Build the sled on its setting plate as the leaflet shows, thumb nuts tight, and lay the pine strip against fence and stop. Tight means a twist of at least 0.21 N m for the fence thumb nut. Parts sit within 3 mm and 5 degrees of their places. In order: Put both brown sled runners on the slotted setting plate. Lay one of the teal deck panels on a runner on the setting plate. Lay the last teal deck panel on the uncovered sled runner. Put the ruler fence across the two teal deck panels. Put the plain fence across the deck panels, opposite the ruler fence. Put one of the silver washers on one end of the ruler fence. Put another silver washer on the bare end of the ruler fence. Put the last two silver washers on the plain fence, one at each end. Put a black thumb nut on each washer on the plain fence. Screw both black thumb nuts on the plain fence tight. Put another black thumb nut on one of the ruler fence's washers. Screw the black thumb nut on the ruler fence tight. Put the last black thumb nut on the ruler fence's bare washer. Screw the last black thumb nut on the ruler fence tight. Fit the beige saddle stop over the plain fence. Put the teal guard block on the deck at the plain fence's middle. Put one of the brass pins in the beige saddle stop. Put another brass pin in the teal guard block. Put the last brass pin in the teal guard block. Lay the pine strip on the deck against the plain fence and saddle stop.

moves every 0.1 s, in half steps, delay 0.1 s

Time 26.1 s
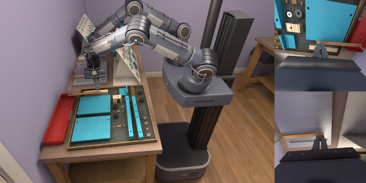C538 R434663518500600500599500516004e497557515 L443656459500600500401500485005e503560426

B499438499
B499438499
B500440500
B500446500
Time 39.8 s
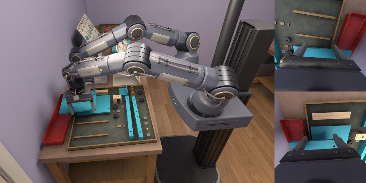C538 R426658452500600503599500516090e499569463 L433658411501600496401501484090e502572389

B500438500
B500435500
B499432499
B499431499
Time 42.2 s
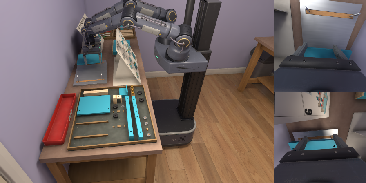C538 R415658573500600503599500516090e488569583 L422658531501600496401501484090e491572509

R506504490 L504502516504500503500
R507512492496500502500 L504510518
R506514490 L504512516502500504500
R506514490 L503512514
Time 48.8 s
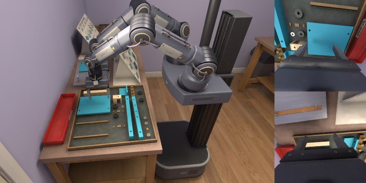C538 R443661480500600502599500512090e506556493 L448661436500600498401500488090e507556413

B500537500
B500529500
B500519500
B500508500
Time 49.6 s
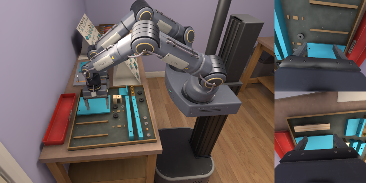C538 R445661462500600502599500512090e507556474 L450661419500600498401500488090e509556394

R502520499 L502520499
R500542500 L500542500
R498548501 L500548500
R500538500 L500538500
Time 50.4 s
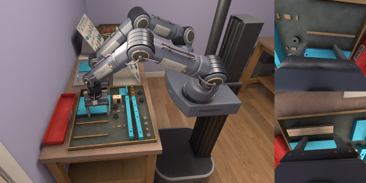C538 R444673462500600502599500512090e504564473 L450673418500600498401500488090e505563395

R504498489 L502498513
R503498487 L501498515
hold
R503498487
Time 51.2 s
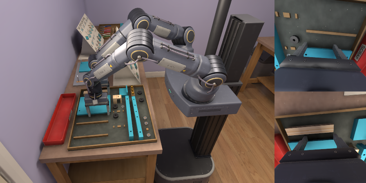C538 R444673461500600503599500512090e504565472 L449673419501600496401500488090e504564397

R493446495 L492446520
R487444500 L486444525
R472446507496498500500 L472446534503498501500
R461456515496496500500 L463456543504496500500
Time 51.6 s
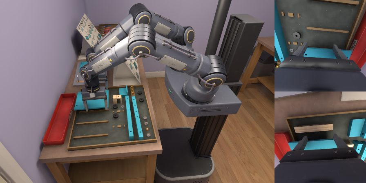C538 R442663462500600503599500512090e505560473 L447663421501600496401500488090e506560397

R451470522497496499500 L455470549504496500500
R447482524497496499500 L450482552504496500500
R456492519496496500500 L458492545505496502500
R470496511 L471494537
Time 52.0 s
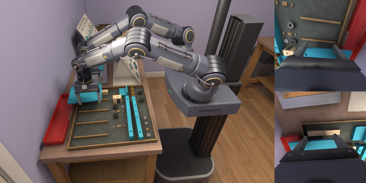C538 R430658469500600504599499515090e501564479 L437658428502600496401501485090e503565403

R487494500 L486494525
hold
R503496487498500501500
hold
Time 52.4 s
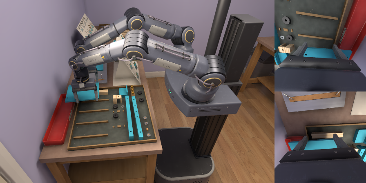C538 R427658471500600503599499516090e498567482 L434658430501600497401501484090e501568406

L500496513503500501500
B500493500
B500482500
B500469500
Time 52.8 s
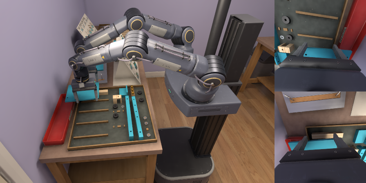C538 R427658472500600504599500516090e498567482 L434658431501600496401501484090e501568408

B500457500
B499449500
B499442500
B500438500
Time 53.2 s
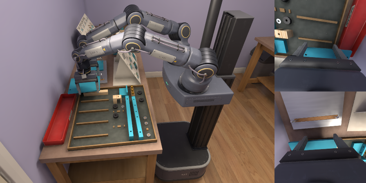C538 R425658493500600504599500516090e497567500 L432658451501600496401501484090e499568425

B500438500
B499439500
B499443500
B500452499
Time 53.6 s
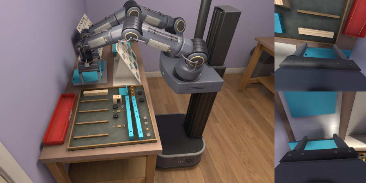C538 R423658520500600504599500516090e494567526 L430658478501600496401501484090e497568452

B500460499
B500471500
B500484500
hold
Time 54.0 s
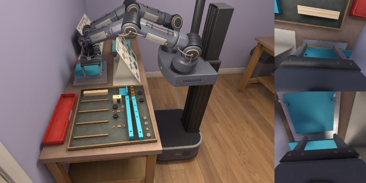C538 R422658536500600504599500516090e493567544 L428658494501600496401501485090e496569469

hold
L503496510
hold
hold
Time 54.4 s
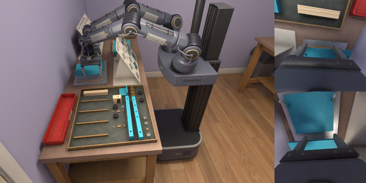C538 R422658535500600504599500516090e493567545 L428658494501600496401501485090e496568471

hold
hold
R505504491 L502504517504500503500
R504512494495500503500 L503512519
R504516494 L503514519
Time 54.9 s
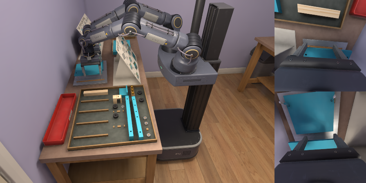C538 R422658536500600504599500516090e493567545 L428659494501600496401500484090e495569471

R505514491 L502512517
R504512489 L503510514
R504508489 L503508514
R503502487
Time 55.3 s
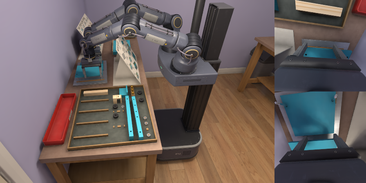C538 R422662536499600503599501516090e492568546 L428662495500600496401500484090e495570471

hold
L502498513504500503500
hold
hold
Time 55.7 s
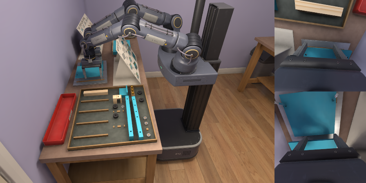C538 R422663536499600503599501516090e492569546 L428663495500600496401500484090e495570471

R505498488
R504506489498500501500 L501508515505500502500
R504516489500500500500 L501522515508500503500
R505524487503500501500 L500532513510500502500
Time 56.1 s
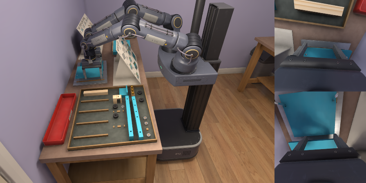C538 R422665537498600504599501516090e492569545 L428665495500600496401499484090e495571471

R505526487503500501500 L500534513510500502500
R505522487503500501500 L502528513510500502500
R505520488 L501524515
R505516487 L503518514
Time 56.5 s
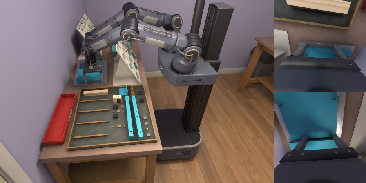C538 R422670537498600508599501516090e491573543 L428672495499600501401500485090e493575470

R503510487 L501510515
R503504487
hold
hold
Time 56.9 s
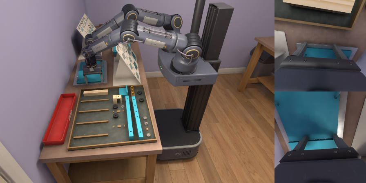C538 R422673537498600509599501516090e491575543 L428675495499600501401500484090e493577470

hold
R504496489 L503496510
R502496495 L503496505
R502496499 L503496501
R502496504 L504498498
R501496506 L503498496
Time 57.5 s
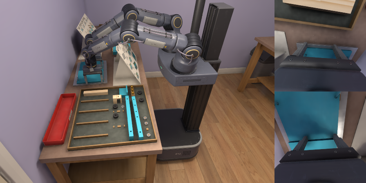C538 R422673537498600508599501516090e491575543 L428675495499600502401499484090e493577469

hold
hold
hold
R503472501 L504472500
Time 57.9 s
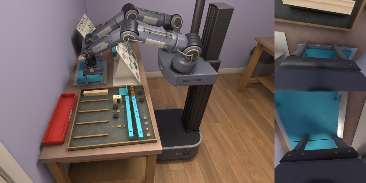C538 R422672537498600507599501516090e490575544 L428675495499600502401499484090e493577468

R503446501 L505444497
R503428501 L512424492
R503424501 L519418484
R502418499 L529418472
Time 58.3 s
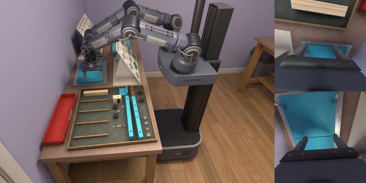C538 R422663537498600507599501516090e492569544 L429665494499600503401499484090e495570467

R503418501500498500460 L543426461
R504424500500494500460 L557442447
R504432498500488500460 L565456437
R506452495500476500460 L573474426499500498500
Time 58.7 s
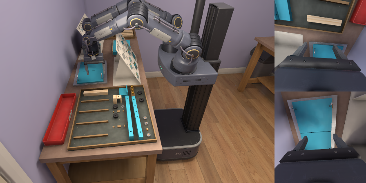C538 R422646537498600507598501518083e496560546 L438650486498600503401499484090e504555459

R510472493499468498460 L576488424
R512484492499464498471 L578496423499500498500
R510490493500462500500 L582498422
R510492493500462500500 L582498422
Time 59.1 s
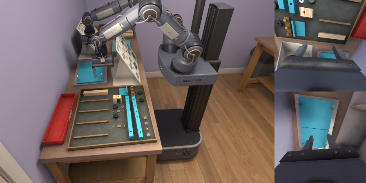C538 R423639536497600506592500538041e498555547 L454646469499600502401499484090e517544447

R512496492499464498500 L579498425
R510496493499464498500 L582500422
R510498493497464499500 L580500423497500499500
R510498493498462501500 L581498420
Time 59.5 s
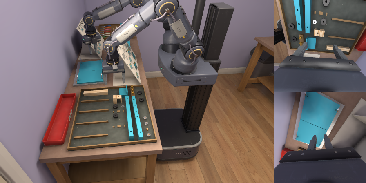C538 R425638534497600505578500562026e499553549 L471646453499600502401499484090e530536438

R512498492500464500500 L581498424499500498500
R512498492499464498500 L582500422
R510498493499464498500 L577500426499500498500
R509498496500464500500 L566498439
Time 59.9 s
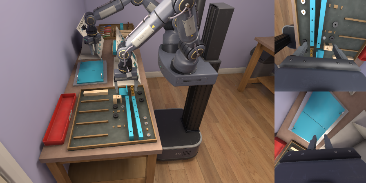C538 R427638532496600503558500582026e500551550 L489647435500600501401500484090e544532433

R510498493497462499500 L551498455
R510498493497462499500 L528498475
R510500493500464500500
R511500495500464500500
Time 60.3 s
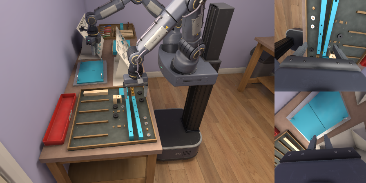C538 R429638530496600501532501595026e500550552 L499647425500600501401500484090e552530432

R513498494499464498500
R511498495499464498500
R512498492500464500500
R510498493502464499500
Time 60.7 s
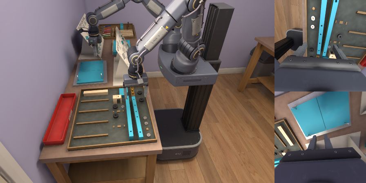C538 R431638528497600500506501600026e500549554 L499647425500600501401500484090e552530432

R512498492502462499500
R511500495500462500500
R511498495499464498500
R511498495499464498500
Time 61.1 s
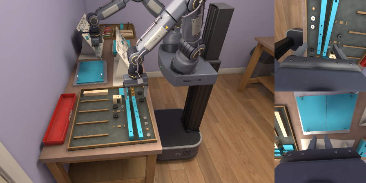C538 R433638526498600500477500597026e501548555 L499647425500600501401500484090e552530432

R510500493500464500500
R511502495502464499500
R511502495502464499500
R510504493499464498500
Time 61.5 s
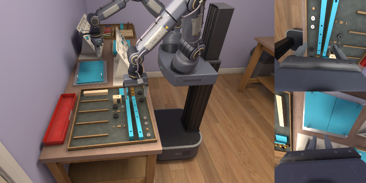C538 R434638524499600500452500588026e500548556 L499647425500600501401500484090e552530432

R512506492499464498500
R513514494500464500500
R511524495500464500500
R507552496500476500500
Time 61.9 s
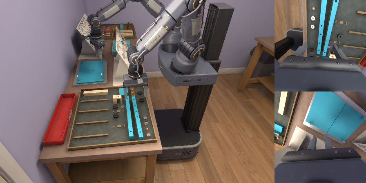C538 R437640522500600499429500571026e500549557 L499647425500600501401500484090e552530432

R506580499500486500500
R503580501
R503562501e481534485
R501532502e492518488
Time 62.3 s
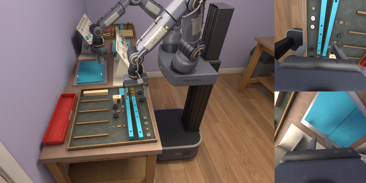C538 R437655522500600500421500561026e495555556 L499647425500600501401500484090e552530432

R503510501500500500500
hold
hold
hold
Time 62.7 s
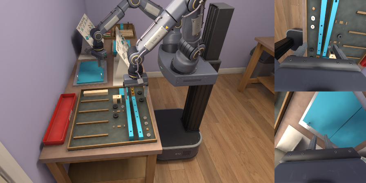C538 R437659521500600500421500561026e495557554 L499647425500600501401500484090e552530432

hold
R502498504
L502498504
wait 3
B500500503
B500501510
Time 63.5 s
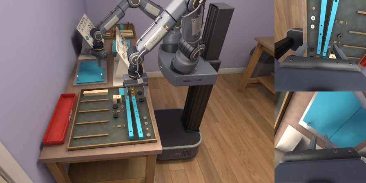C538 R437659522500600500421500561026e495557554 L499647425500600501401500484090e552530432

B501502521
B501504533
B501505544
B501506553
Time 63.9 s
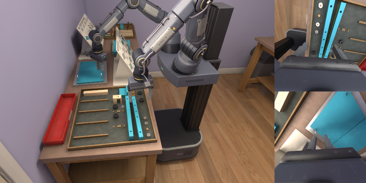C538 R438659509500600500417501555026e493557548 L507647418500600501403500477090e557530429

B501506562
B501507569
B501508575
B501509577
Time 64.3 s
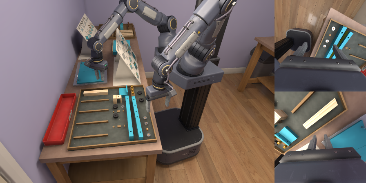C538 R444659478500600500407500538026e490557528 L529647402500600501409500458090e575530423

B501509577
B502508577
B502508575
R499498503 B501508572
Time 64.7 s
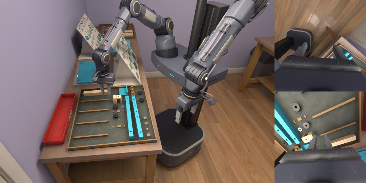C538 R459659443500600500401500515026e492557502 L559647388500600501421500439090e599530420

B501507567
B501506558
B501505549
B501504540
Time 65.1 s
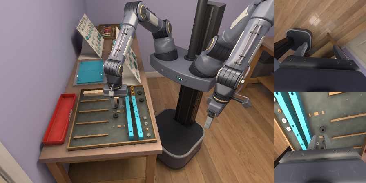C538 R477659417500600500400500496026e499557481 L586647383499600501434500425090e620530422

B501503530
B500502519
hold
hold
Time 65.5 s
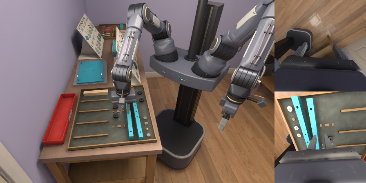C538 R485659408500600500401500488026e503557472 L597647382499600501440500420090e630530424

hold
hold
hold
hold
R510498520
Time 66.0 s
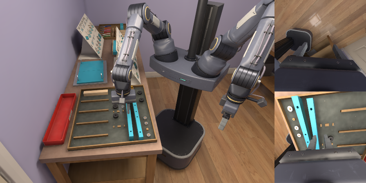C538 R485659408500600500401500488026e503557472 L597647382499600501440500420090e630530424

R520498535
R522498540
R520498535
R511498522
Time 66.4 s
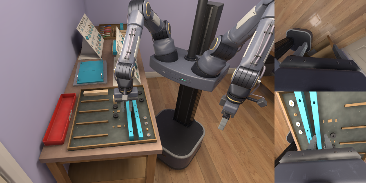C538 R488659414500600500401500489026e504553475 L597647383499600501440500420090e630530424

hold
hold
R501500502
hold
